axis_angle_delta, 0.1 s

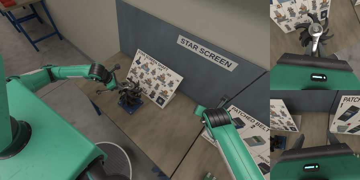R 582 -395 331, 56 5 -82, 9 -100 1, 80. L 497 83 266, 41 -35 -84, -65 -76 0, 21. Base. Camera 147 -255 956, 46 30 -83, 57 -82 2

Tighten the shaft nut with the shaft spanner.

right position: 0.0 0.0 0.0
left position: 0.7 0.6 0.1; rotation: 0.02 -0.05 -1.00 8.0; gripper: 0.0
base: 0.0 0.0 0.0
